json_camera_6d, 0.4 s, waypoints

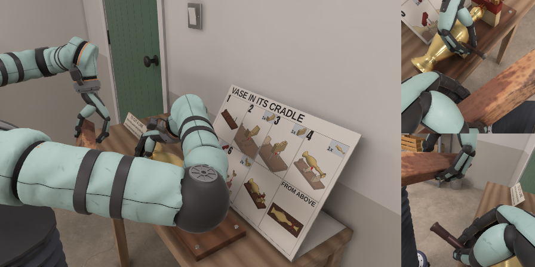R -158 75 752, -45 88 11, -48 -34 81, 6, tips 13 29 104, 17 48 105, 4 48 105. L -289 9 743, -44 90 -8, -76 -42 -49, 31, tips 14 -19 104, 18 -62 105, 3 -63 105. Base. Camera 522, 0 -90 -44
{"right": {"position": [-0.158, 0.075, 0.752], "rotation": [-0.752, -0.316, -0.578, -0.477, -0.344, 0.809], "gripper": 0.006, "thumb": [0.013, 0.029, 0.104], "index": [0.017, 0.048, 0.105], "middle": [0.004, 0.048, 0.105]}, "left": {"position": [-0.289, 0.009, 0.743], "rotation": [0.473, 0.157, -0.867, -0.764, -0.417, -0.492], "gripper": 0.031, "thumb": [0.014, -0.019, 0.104], "index": [0.018, -0.062, 0.105], "middle": [0.003, -0.063, 0.105]}, "base": [0.000, 0.000, 0.000]}

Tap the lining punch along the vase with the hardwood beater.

{"right": {"position": [-0.159, 0.075, 0.751], "rotation": [-0.752, -0.316, -0.578, -0.477, -0.345, 0.809], "gripper": 0.000, "thumb": [0.012, 0.041, 0.100], "index": [0.017, 0.041, 0.103], "middle": [0.004, 0.043, 0.102]}, "left": {"position": [-0.289, 0.009, 0.743], "rotation": [0.473, 0.157, -0.867, -0.764, -0.416, -0.492], "gripper": 0.017, "thumb": [0.014, -0.047, 0.094], "index": [0.017, -0.042, 0.100], "middle": [0.004, -0.052, 0.101]}, "base": [0.000, 0.000, 0.000]}
